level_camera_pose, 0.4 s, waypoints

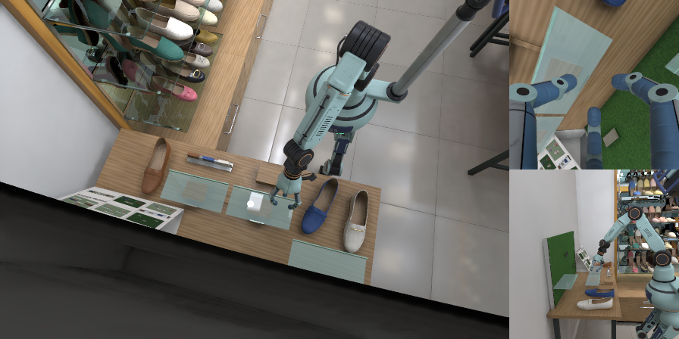R 97 1114 283, -13 91 -39, -23 -41 -88, 47, tips 0 -32 146, 27 16 146, -27 16 146. Base. Camera 1291, -1 94 34, 100 1 0
R524779321487591461477459412047t500500500i500500500m500500500 B500500500

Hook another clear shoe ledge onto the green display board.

R508798341489591459477458412047i500501500m501500500
